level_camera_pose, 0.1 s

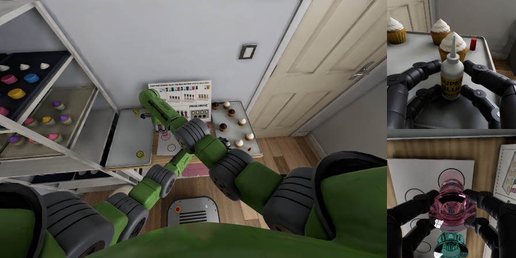R -196 677 454, 3 100 2, -9 -2 100, 27, tips 18 -22 146, 18 21 146, -18 22 146, -18 -19 146. L 220 775 375, 94 25 22, 23 0 -97, 22, tips 19 20 146, 18 -19 146, -18 -19 146, -18 19 147. Base. Camera 811, 0 84 55, 100 0 0
R451669363503600502491498600027t500500500i500500500m500500500r500500500 L555694344594525522523500403022t500500500i500500500m500500500r500500500 B500500500

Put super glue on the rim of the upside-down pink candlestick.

R451670364503600502491498600012t499513495i503483495m503480493r503518493 L555694344594525522523500403007t500496499i500506498m500505499r500493498
